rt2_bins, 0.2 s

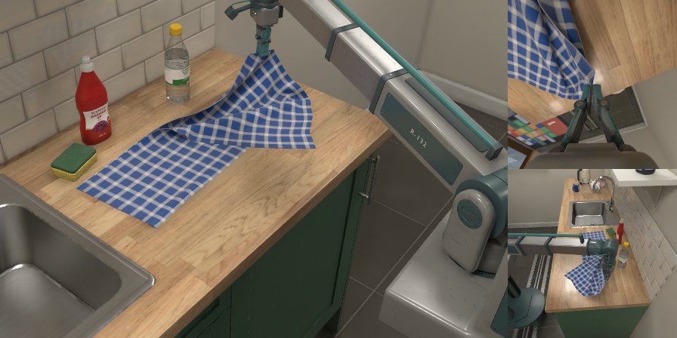R 788 -259 299, -1 0 -100, 90 -44 -1, 2. Base. Camera -102 983 1124, 46 -63 -63, -79 -61 4

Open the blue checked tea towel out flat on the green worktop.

0 151 120 106 128 127 109 241 128 128 128
